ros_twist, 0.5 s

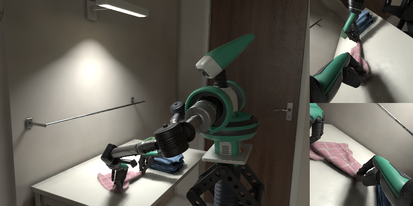R 386 110 851, 33 8 -94, 95 -5 32, 0, tips 16 41 124, 22 51 126, 7 50 126, -12 47 122, -28 49 109. L 394 310 851, 13 -6 -99, -11 99 -7, 0, tips 15 -31 124, 21 -45 124, 4 -46 125, -13 -47 122, -27 -49 109. Base. Camera -242 1321 1414, 42 -90 -15, -91 -42 1

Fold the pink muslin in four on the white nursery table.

right_twist: {linear: {x: 0.000, y: 0.001, z: 0.000}, angular: {x: 0.00, y: 0.00, z: 0.00}}
right_gripper: {position: 0.000}
right_thumb: {thumb_x: 0.000, thumb_y: 0.000, thumb_z: 0.000}
right_index: {index_x: 0.000, index_y: 0.000, index_z: 0.000}
right_middle: {middle_x: 0.000, middle_y: 0.000, middle_z: 0.000}
right_ring: {ring_x: 0.000, ring_y: 0.000, ring_z: 0.000}
right_little: {little_x: 0.000, little_y: 0.000, little_z: 0.000}
left_twist: {linear: {x: -0.007, y: 0.006, z: -0.004}, angular: {x: 0.00, y: 0.00, z: 0.00}}
left_gripper: {position: 0.000}
left_thumb: {thumb_x: 0.000, thumb_y: 0.000, thumb_z: 0.000}
left_index: {index_x: 0.000, index_y: 0.000, index_z: 0.000}
left_middle: {middle_x: 0.000, middle_y: 0.000, middle_z: 0.000}
left_ring: {ring_x: 0.000, ring_y: 0.000, ring_z: 0.000}
left_little: {little_x: 0.000, little_y: 0.000, little_z: 0.000}
cmd_vel: {linear: {x: 0.000, y: 0.000}, angular: {z: 0.000}}
